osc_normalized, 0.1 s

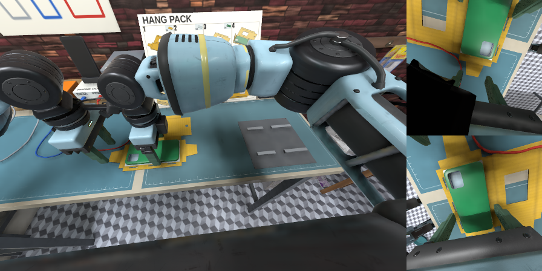R 446 103 29, 0 0 -100, 100 -1 0, 88. L 441 240 44, 0 -1 -100, -100 0 0, 50. Base. Head -6 52. Camera 212 -7 368, 61 -7 -79, -11 -99 0

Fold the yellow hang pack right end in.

[-0.002, -0.020, 0.007, 0.000, 0.000, 0.000, -0.60, 0.000, 0.000, 0.000, 0.000, 0.000, 0.000, 0.08, 0.000, 0.000, 0.000, 0.000, 0.000]
